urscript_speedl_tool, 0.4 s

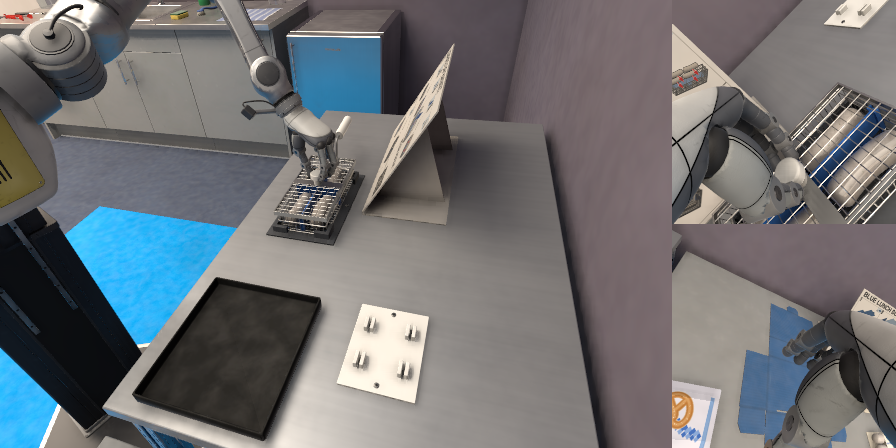R -369 325 44, 0 100 0, 79 0 -62, 104, tips 9 -10 133, 25 112 135, 7 113 135, -11 113 131. L -79 495 795, 2 100 -1, -84 2 54, 20, tips 15 -31 134, 26 -68 135, 6 -67 135, -11 -47 60. Base. Camera 583, -4 63 77, 100 7 0

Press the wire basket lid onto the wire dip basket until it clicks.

speedl(in_tool([0.000, 0.000, 0.000, 0.00, 0.00, 0.00]), a=5) # right
rq_move(0) # right
set_thumb([0.000, 0.000, 0.000]) # right
set_index([0.000, 0.000, 0.000]) # right
set_middle([0.000, 0.000, 0.000]) # right
set_ring([0.000, 0.000, 0.000]) # right
speedl(in_tool([0.000, 0.000, 0.000, 0.00, 0.00, 0.00]), a=5) # left
rq_move(199) # left
set_thumb([0.000, 0.046, 0.013]) # left
set_index([0.005, -0.025, 0.008]) # left
set_middle([0.000, -0.025, 0.010]) # left
set_ring([0.000, 0.000, 0.000]) # left
set_base([0.000, 0.000, 0.000])
